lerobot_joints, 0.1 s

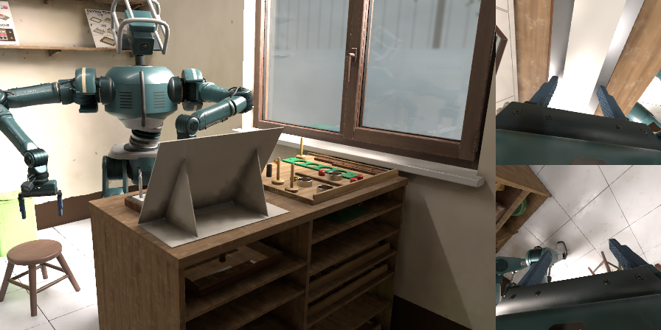R joints 53 83 -97 117 -118 55 -136, 281 -381 683, 0 0 -100, 0 -100 0, 110. L joints 87 27 -99 82 -88 79 -9, 509 114 827, -4 -2 -100, -90 -44 5, 74. Torso joints 335. Base. Camera 1867 -84 1244, -93 28 -25, 29 96 2
{"right_j1.pos": 53.1, "right_j2.pos": 82.6, "right_j3.pos": -96.9, "right_j4.pos": 117.2, "right_j5.pos": -117.9, "right_j6.pos": 54.8, "right_j7.pos": -136.1, "right_grip.pos": 100, "left_j1.pos": 87.0, "left_j2.pos": 26.6, "left_j3.pos": -99.3, "left_j4.pos": 81.9, "left_j5.pos": -88.3, "left_j6.pos": 79.4, "left_j7.pos": -8.8, "left_grip.pos": 68, "t1.pos": 334.7, "forward.pos": 0.0, "left.pos": 0.0, "turn_left.pos": 0.0}

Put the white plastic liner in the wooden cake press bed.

{"right_j1.pos": 53.1, "right_j2.pos": 82.6, "right_j3.pos": -96.9, "right_j4.pos": 117.2, "right_j5.pos": -117.9, "right_j6.pos": 54.8, "right_j7.pos": -136.1, "right_grip.pos": 100, "left_j1.pos": 88.7, "left_j2.pos": 26.8, "left_j3.pos": -98.3, "left_j4.pos": 82.4, "left_j5.pos": -87.1, "left_j6.pos": 81.3, "left_j7.pos": -9.2, "left_grip.pos": 72, "t1.pos": 334.7, "forward.pos": 0.0, "left.pos": 0.0, "turn_left.pos": 0.0}
